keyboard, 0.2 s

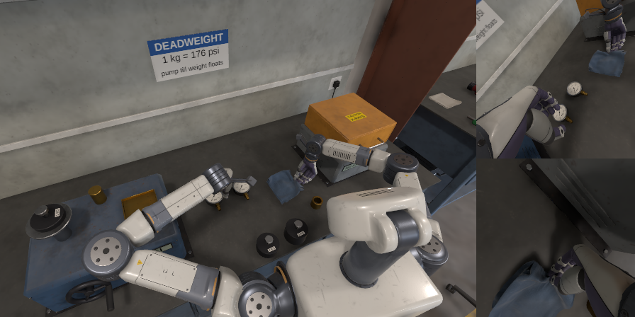R 293 949 793, -57 74 -34, 63 67 39, 0, tips 13 41 124, 21 51 126, 3 51 125, -12 47 122, -27 49 109. L -33 760 573, 1 100 0, -6 0 -100, 30, tips 15 -24 124, 21 -70 125, 4 -69 125, -12 -70 122, -28 -72 109. Base. Camera 1854, 1 72 70, 100 -1 0

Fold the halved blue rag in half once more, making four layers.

R> d1 w1 L> x1
